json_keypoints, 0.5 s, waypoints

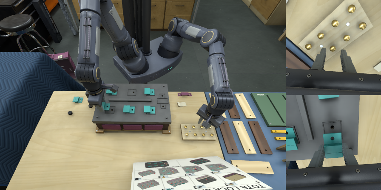R 267 -479 173, 0 0 -100, 80 -60 0, 39. L 608 -84 62, 0 0 -100, -99 -16 0, 33. Base. Camera 692 -527 770, -49 33 -81, 57 82 -1
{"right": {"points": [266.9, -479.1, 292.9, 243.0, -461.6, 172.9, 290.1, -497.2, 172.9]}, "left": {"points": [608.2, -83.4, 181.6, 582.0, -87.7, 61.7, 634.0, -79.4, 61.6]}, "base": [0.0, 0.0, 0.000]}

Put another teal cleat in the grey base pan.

{"right": {"points": [279.7, -465.6, 280.1, 259.4, -451.4, 160.1, 299.1, -480.2, 160.0]}, "left": {"points": [608.2, -83.6, 181.8, 582.0, -87.9, 61.8, 634.0, -79.6, 61.7]}, "base": [0.0, -0.1, 0.000]}
